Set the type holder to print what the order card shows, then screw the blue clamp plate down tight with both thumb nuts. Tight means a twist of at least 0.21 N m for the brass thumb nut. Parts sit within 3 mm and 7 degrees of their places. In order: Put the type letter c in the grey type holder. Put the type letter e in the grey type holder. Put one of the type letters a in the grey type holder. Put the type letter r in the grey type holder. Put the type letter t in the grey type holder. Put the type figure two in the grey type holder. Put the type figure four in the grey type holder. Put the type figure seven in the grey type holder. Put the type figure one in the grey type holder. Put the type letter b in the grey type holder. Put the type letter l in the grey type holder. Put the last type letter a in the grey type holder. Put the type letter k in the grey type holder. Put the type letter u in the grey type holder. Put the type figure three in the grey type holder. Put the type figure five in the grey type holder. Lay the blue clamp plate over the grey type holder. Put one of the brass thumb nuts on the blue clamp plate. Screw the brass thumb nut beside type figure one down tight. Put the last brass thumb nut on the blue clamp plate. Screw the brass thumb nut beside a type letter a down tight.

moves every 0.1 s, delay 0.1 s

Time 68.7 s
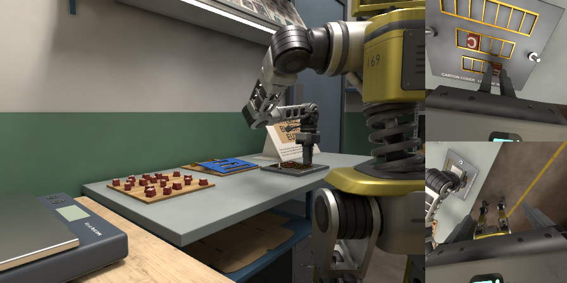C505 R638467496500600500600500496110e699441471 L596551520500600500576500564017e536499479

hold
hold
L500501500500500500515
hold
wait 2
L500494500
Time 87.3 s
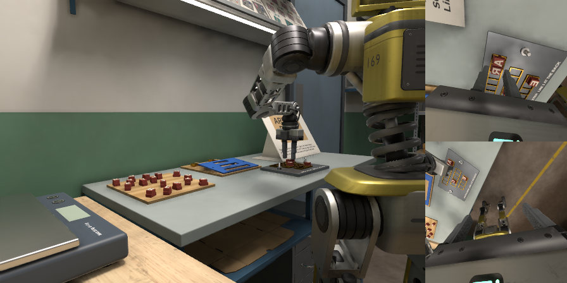C505 R638467496500600500600500496110e699441471 L582547541500600500565500424032e538491484

L476491481500484499500
L463493472500475499500
L454494465500470500500
L451495462499468500500
L450496461499467500500e452508464
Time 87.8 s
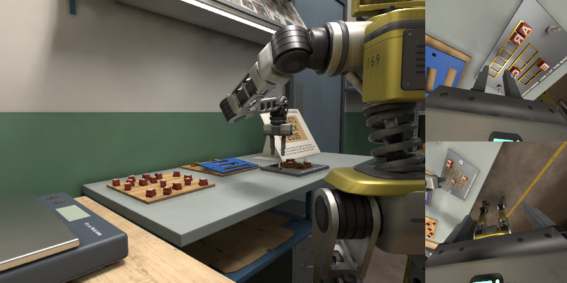C505 R638467496500600500600500496110e699441471 L564542527500600501590500456032e517494476

L450497461499466500500
L450498462499466500500
L449499462499466500500
L449500461499467500500
L450500461499467500500
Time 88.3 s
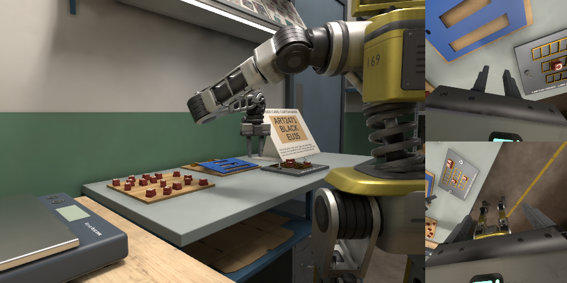C505 R638467496500600500600500496110e699441471 L537541506500600501598500518032e492494455

L450501462499467500500
L450501462500467500500
L450502462500467500500
L450502462499467500500
L450503462499467500500
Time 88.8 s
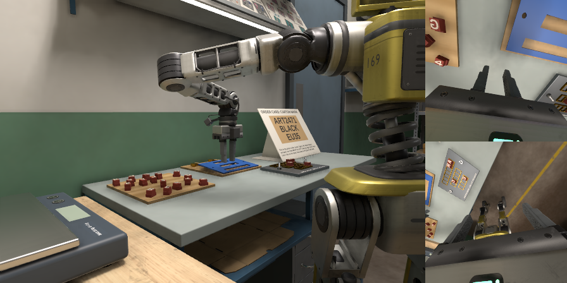C505 R638467496500600500600500496110e699441471 L509542485500600500569500573032e474472428

L450504462500467500500e504434476
L451505463500468500500e508448480
L453505465500469500500e509462484
L461506470500475500500e507477488
L473506479500483500500
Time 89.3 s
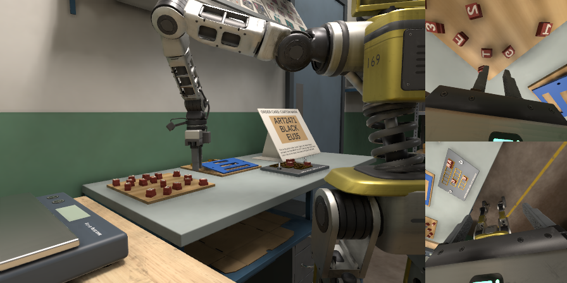C505 R638467496500600500600500496110e699441471 L483544466500600500515500599032e475440415

L485505489500490500500
L494502496
hold
hold
L501507500
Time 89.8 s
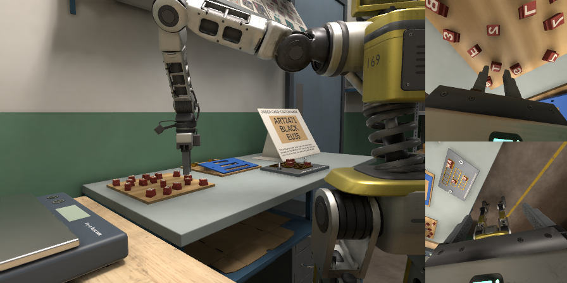C505 R638467496500600500600500496110e699441471 L477546461500600500502500600032e476437413

L502514500499499500500
L501516500
L500513500
L500508500
L500503500500500501478
